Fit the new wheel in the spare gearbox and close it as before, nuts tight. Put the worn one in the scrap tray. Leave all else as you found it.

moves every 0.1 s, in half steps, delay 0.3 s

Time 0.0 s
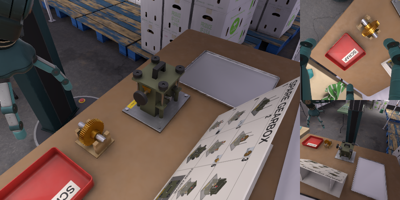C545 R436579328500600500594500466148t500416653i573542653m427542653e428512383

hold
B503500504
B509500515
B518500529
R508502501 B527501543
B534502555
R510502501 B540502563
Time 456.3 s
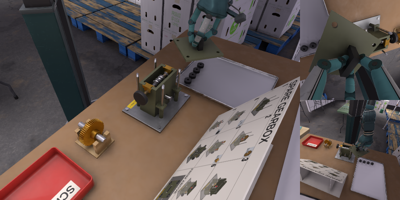C545 R540583404472596494408471475007t500491653i510506654m488507655e488538439

R541500517500470498500
R541500517500470498500
R541500517500470500500
R541498515502470500500
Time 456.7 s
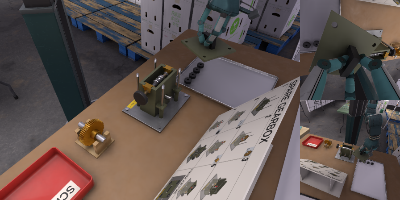C545 R550583407474596488416471454007t500491653i510506654m488507655e494534439

R541498517502470498500
R539498517500470498500
R539500517500470500500
R537502515500472500500
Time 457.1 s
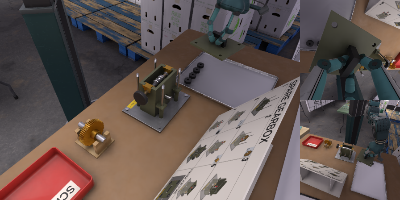C545 R559584410477596483429472435007t500491653i510506654m488507655e502528439

R523500508500484498500
hold
hold
R498496500
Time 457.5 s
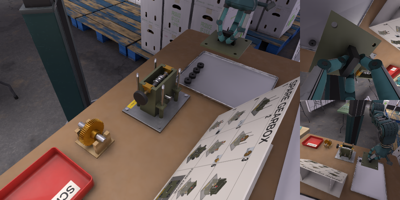C545 R568585413482596478444471422007t500491653i510506654m488507655e508521439

hold
hold
R500500500
R500508500e502508500
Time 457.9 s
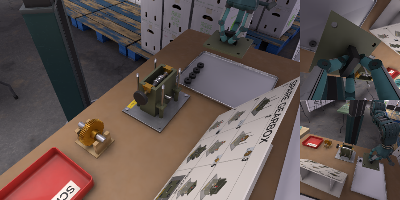C545 R568585413482596478444472422007t500491653i510506654m488507655e508522439

R498520500e502522500
R498532500e502532500
R500542500e502534500
R500542500e502534500
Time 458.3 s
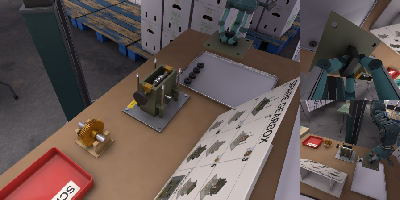C545 R568587413482596478444472422007t500491653i510506654m488507655e508524439

R500534502e502534500
R500528502e502534500
R500532500e502536500
R498536500e502538500
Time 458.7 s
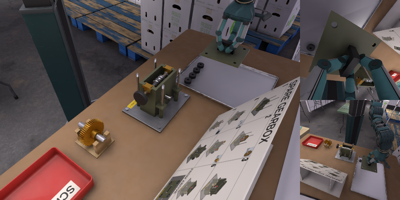C545 R568596413482596478444472422007t500491653i510506654m488507655e508531439

R498534500e500538500
R500532500e502536500
R500530500e502536500
R500532502e502536500
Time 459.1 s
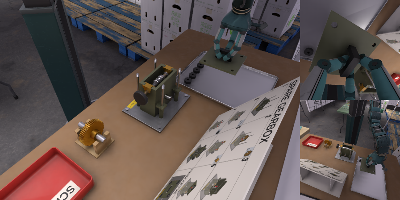C545 R568604413482596478444472422007t500491653i510506654m488507655e508539439

R500532502e502536500
R498534500e502536500
R500532500e500536500
R500534500e502536500
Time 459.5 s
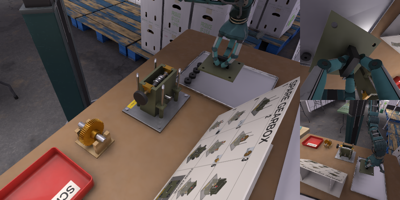C545 R568612413482596478444472422007t500491653i510506654m488507655e508547439

R500532500e502536500
R498532500e500538500
R498530502e500538500
R500520502e500536500
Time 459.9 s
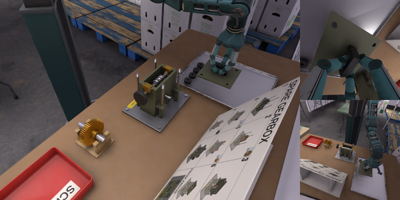C545 R568620413482596478444472422007t500491653i510506654m488507655e508555439

R500508500e502522500
R500500500e502506500
Re502498500
hold
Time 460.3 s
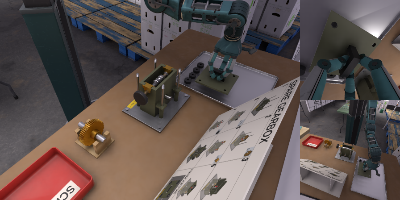C545 R568626413482596478444472422007t500491653i510506654m488507655e508563439

hold
R498506500498500502500
R496514502
R498518502496500502500
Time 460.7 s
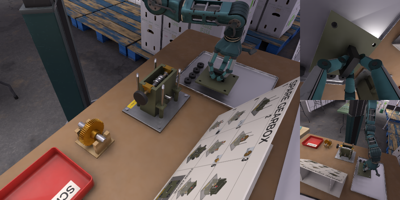C545 R568626413482596478444472422007t500491653i510506654m488507655e508562439

R498520500496500502500
R500518500496500502500
R498516502496500502500
R500510502
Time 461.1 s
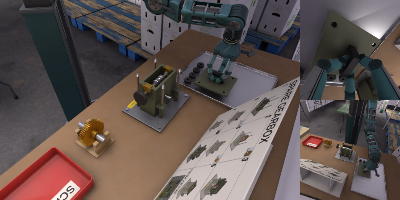C545 R567630413480595476445469423007t500491653i510506654m488507655e509562440

R500508500
R500504500
R498504500
R500504500
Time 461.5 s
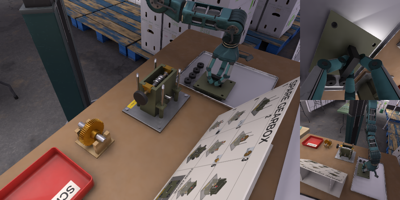C545 R567633413479594474445467423007t500491653i510506654m488507655e510561440

hold
hold
hold
R498500500t500506497i498499499m501499499
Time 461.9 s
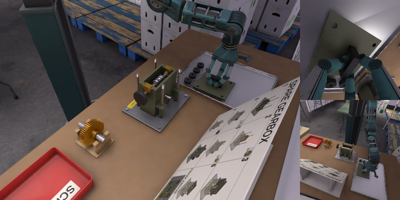C545 R567634413479594474445467423006t500493652i510506654m488507655e510560440

Rt500499500i500500501m501500500
Ri501501500m499501500
Rt500498500i502501500m498501500
Rt500498500i502501499m497501500
Rt500498500i503502500m497502500
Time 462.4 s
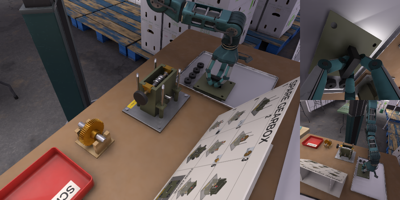C545 R567634413479594474445467423008t500491652i511506654m487508655e510561440

Rt500491500i506504499m495503499
Rt500483500i509505499m492504498
Rt500476499i512507499m489506498
Rt500473499i512507499m489506498
R500502502t500476500m493504499
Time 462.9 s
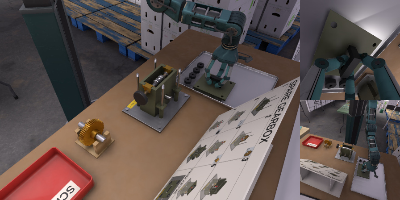C545 R567634413479594474445467423020t500484651i517510653m482510654e510561440

R500504502500500502500t500481502
hold
R498506502t500489503
R498504502t500490504
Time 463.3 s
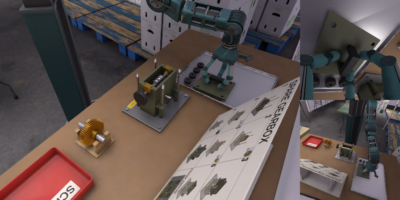C545 R567633413479594474445467423050t500464648i528516652m472516652e510560440

R498502502t500492504
R498500502t500494504
R498500502t500495504
R498498502t500497503
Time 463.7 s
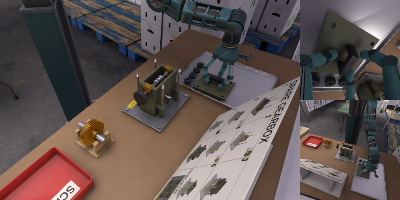C545 R567632413479594474445467423052t500461651i528516652m472516652e510561440

R498492502t500499502
R498486500t500501501
R498476498t500506499
R498468498504500496500t500507498
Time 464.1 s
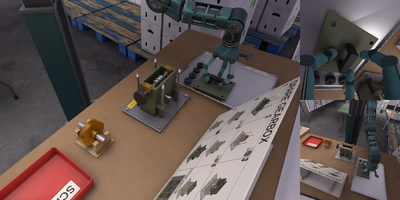C545 R567631413479594474445467423054t500459654i528516652m472516652e509561440

R498460500513500489500t500506498
R496454498519500486500
R496452496521498484500
R496464496517498487500t500501500
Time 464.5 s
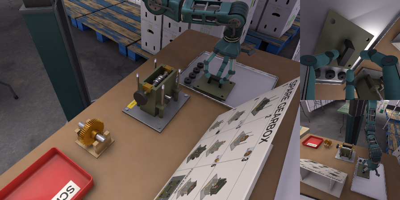C545 R567624413483596478444472422049t500466653i528516652m472516652e507564439

hold
R500498500
hold
hold
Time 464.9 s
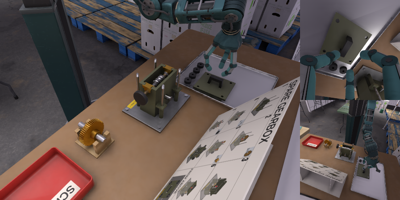C545 R566617413492599489443487419048t500467652i528516652m472516652e503566436

hold
R500498500
R500490500e502490500
R500476500e500476500
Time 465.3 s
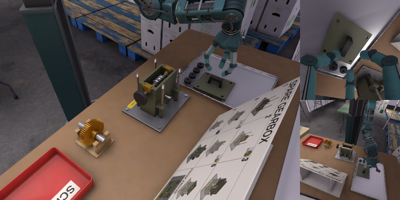C545 R567617413492599489443486419048t500468653i528516652m472516652e503566436

R500460500e500462500
R500450500e502456500
R500448500e502456500
R500454500e500458500
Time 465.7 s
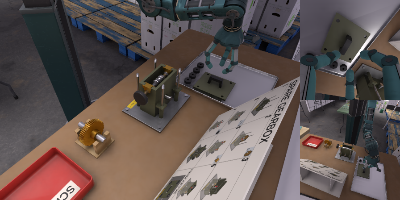C545 R567612413492599489443486419048t500468653i528516652m472516652e504561436

R500458500e500458500
R500464500e500458500
R500474500e498462500
hold
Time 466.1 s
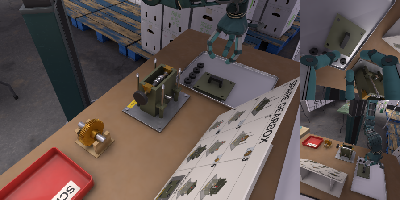C545 R567601413492599489443486419048t500468653i528516652m472516652e504551436

hold
hold
hold
Rt500497500i498499500m501499500
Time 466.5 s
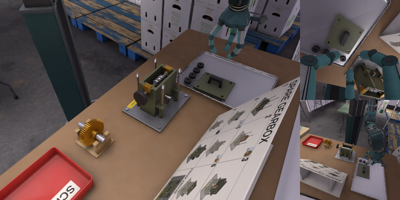C545 R567598413492599489443486419048t500468653i528516652m472516652e504546436

Rt500475500i492495502m508495502
Rt500471501
Rt500475500i492495502m508495502
Rt500485500i490494500m510494500
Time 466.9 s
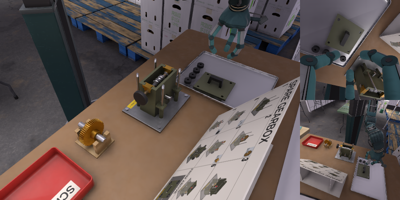C545 R567598413492599489443486419050t500461653i527515653m474515653e504546436

Rt500489500i488493498m511493498
Rt500491501m510494498
Rt500492500
Rt500492499
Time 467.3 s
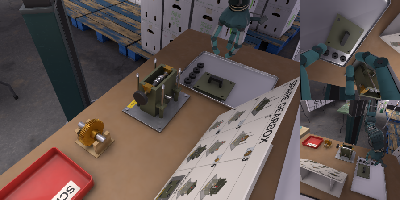C545 R567598413492599489443486419051t500433653i515509654m485509654e504546436

Rt500491499
Rt500492499
Rt500493499
Rt500492498
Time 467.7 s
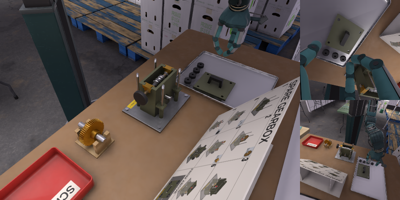C545 R567598413492599489443486419049t500423653i510506653m491505653e504546436

R496496500500502500500t500492498
R477484494504514496500t500492498
R457470485508528493500t500494498
R444466482507532491500
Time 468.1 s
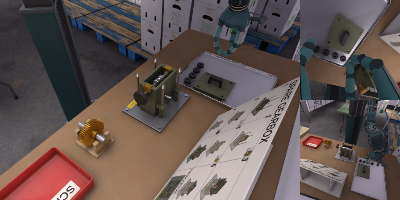C545 R566597413492599489443486419056t500412651i510506653m491505653e503547436

R444466482507532491500
R447470484507534491500
R447474486508534493500
R447484486506534496500
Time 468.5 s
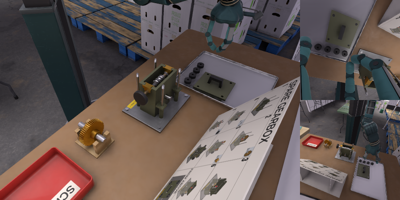C545 R556590410497600496425495434060t500407649i510506653m491505653e493555435

R449492484502536500500
R447498484500536502500
R447502488500534500500
R447506488500534500500
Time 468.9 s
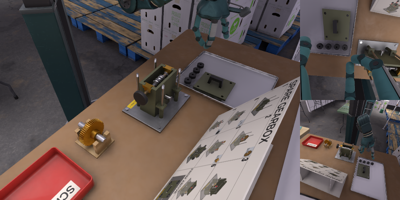C545 R544586406500600500410500456060t500406649i510506653m491505653e484561435

R447506488500534502500
R447506490500536502500
R447504490500536502500
R447504490500534500500
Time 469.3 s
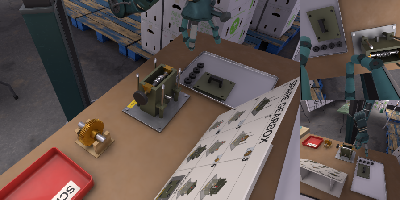C545 R532587404501600500402501481060t500406649i510506653m491505653e475566438

R447502488498534500500
R447502488498536502500
R447504490500534502500
R449508488500534500500
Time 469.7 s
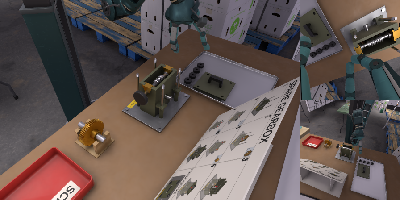C545 R520588401501600500400501509060t500406649i510506653m491505653e468570442

R453510484500534500500
R456516481500532502500
R458524479500530502500
R458526475500530500500
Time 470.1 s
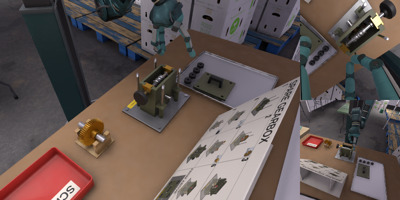C545 R509589398501600500406501535060t500406649i510506653m491505653e461573446

R460524477498528500500
R475516486498518502500
hold
hold
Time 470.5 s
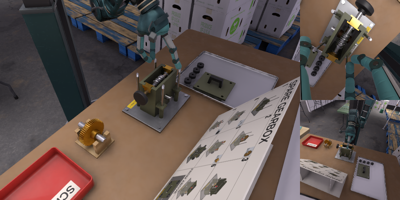C545 R500595393501600500417501555060t500406649i510506653m491505653e456574450

hold
hold
R502512502
R504524502
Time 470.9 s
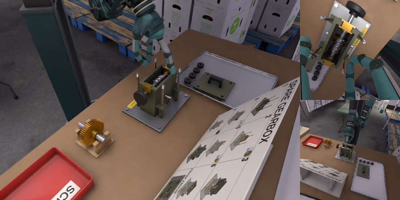C545 R499595393500600500418500557060t500406649i510506653m491505653e456575450

R504528502
R504528502
R500528502
R498524502
